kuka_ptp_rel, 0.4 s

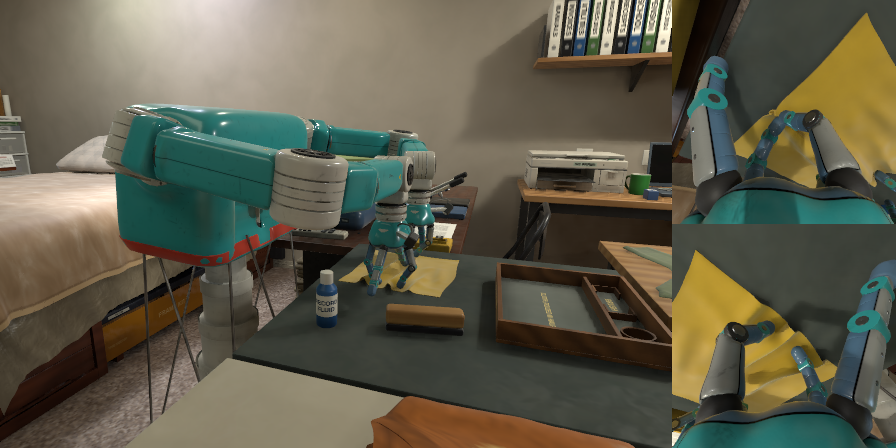R joints 82 27 -73 99 81 -89 -87, 410 -28 793, 1 0 -100, -99 10 -1, 31, tips 0 -23 124, 95 0 110, 0 21 124, -97 0 108. L joints 76 53 -73 112 -97 85 69, 424 177 792, 0 0 -100, 100 -9 0, 0, tips 0 2 121, 76 0 122, 0 -7 120, -77 0 122. Torso joints 333. Base. Camera 589 -802 1095, -34 91 -23, 93 36 0

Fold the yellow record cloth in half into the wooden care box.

R: PTP_REL {A1 0.16, A2 -0.03, A3 0.13, A4 0.01, A5 0.14, A6 -0.14, A7 0.06}
R: GRIP(10.5)
R: SET_thumb({thumb_x 0.0, thumb_y 5.9, thumb_z -2.5})
R: SET_index({index_x -3.0, index_y 0.0, index_z 1.9})
R: SET_middle({middle_x 0.0, middle_y -8.4, middle_z -4.6})
R: SET_ring({ring_x 4.0, ring_y 0.0, ring_z 2.8})
L: PTP_REL {A1 0.00, A2 0.03, A3 0.00, A4 0.09, A5 -0.02, A6 -0.01, A7 0.06}
L: GRIP(0.2)
